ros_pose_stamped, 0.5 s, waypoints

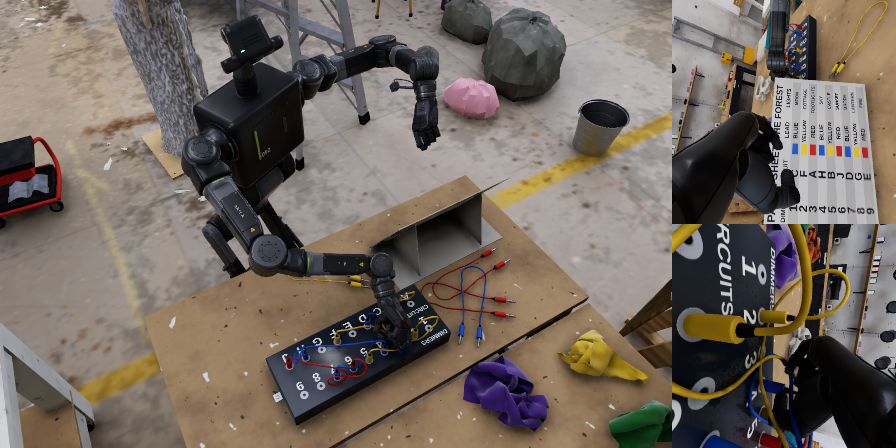R 645 -225 91, 8 -73 -68, 99 11 0, 14, tips 17 27 106, 18 68 108, 6 43 73, -10 41 62, -21 39 58. L 434 301 334, 42 10 -90, -25 97 -1, 16, tips 17 -25 106, 17 -69 108, 7 -44 74, -10 -40 66, -21 -39 59. Base. Camera 936 -780 1365, -40 49 -77, 79 61 -3
right_pose: {position: {x: 0.6452, y: -0.2252, z: 0.0914}, orientation: {x: 0.613, y: 0.682, z: -0.265, w: 0.297}}
right_gripper: {position: 0.0142}
right_thumb: {thumb_x: 0.0171, thumb_y: 0.0267, thumb_z: 0.1060}
right_index: {index_x: 0.0176, index_y: 0.0685, index_z: 0.1075}
right_middle: {middle_x: 0.0064, middle_y: 0.0433, middle_z: 0.0734}
right_ring: {ring_x: -0.0095, ring_y: 0.0408, ring_z: 0.0620}
right_little: {little_x: -0.0213, little_y: 0.0394, little_z: 0.0580}
left_pose: {position: {x: 0.4342, y: 0.3011, z: 0.3341}, orientation: {x: -0.124, y: 0.968, z: 0.025, w: 0.218}}
left_gripper: {position: 0.0163}
left_thumb: {thumb_x: 0.0169, thumb_y: -0.0251, thumb_z: 0.1061}
left_index: {index_x: 0.0170, index_y: -0.0691, index_z: 0.1077}
left_middle: {middle_x: 0.0066, middle_y: -0.0437, middle_z: 0.0738}
left_ring: {ring_x: -0.0098, ring_y: -0.0403, ring_z: 0.0663}
left_little: {little_x: -0.0209, little_y: -0.0393, little_z: 0.0593}
base: {forward: 0.0000, left: 0.0000, turn_left: 0.000}

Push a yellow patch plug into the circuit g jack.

right_pose: {position: {x: 0.6233, y: -0.2105, z: 0.1879}, orientation: {x: 0.564, y: 0.748, z: -0.212, w: 0.279}}
right_gripper: {position: 0.0179}
right_thumb: {thumb_x: 0.0166, thumb_y: 0.0235, thumb_z: 0.1067}
right_index: {index_x: 0.0167, index_y: 0.0702, index_z: 0.1077}
right_middle: {middle_x: 0.0064, middle_y: 0.0437, middle_z: 0.0734}
right_ring: {ring_x: -0.0102, ring_y: 0.0407, ring_z: 0.0658}
right_little: {little_x: -0.0213, little_y: 0.0394, little_z: 0.0600}
left_pose: {position: {x: 0.4333, y: 0.3012, z: 0.3343}, orientation: {x: -0.124, y: 0.968, z: 0.025, w: 0.218}}
left_gripper: {position: 0.0164}
left_thumb: {thumb_x: 0.0170, thumb_y: -0.0242, thumb_z: 0.1068}
left_index: {index_x: 0.0169, index_y: -0.0690, index_z: 0.1077}
left_ring: {ring_x: -0.0099, ring_y: -0.0405, ring_z: 0.0655}
left_little: {little_x: -0.0207, little_y: -0.0393, little_z: 0.0594}
base: {forward: -0.0001, left: 0.0000, turn_left: -0.001}
